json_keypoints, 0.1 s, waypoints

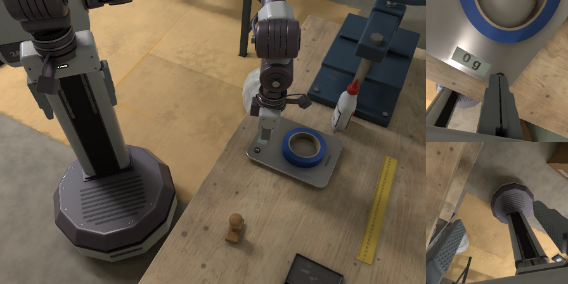R 438 86 323, 0 0 -100, 0 -100 0, 104. L 432 481 56, 6 -2 -100, 89 -45 6, 0. Camera 966 178 854, -57 17 -80, 29 96 0
{"right": {"points": [437.9, 85.8, 443.1, 437.8, 148.1, 323.2, 437.9, 24.1, 323.0]}, "left": {"points": [425.1, 483.6, 176.1, 440.8, 476.5, 56.9, 423.0, 485.6, 55.7]}}

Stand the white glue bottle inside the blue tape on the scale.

{"right": {"points": [439.0, 85.3, 442.9, 439.0, 147.5, 323.0, 439.1, 23.5, 322.9]}, "left": {"points": [425.6, 503.1, 179.4, 439.1, 496.6, 59.9, 421.3, 505.7, 59.1]}}
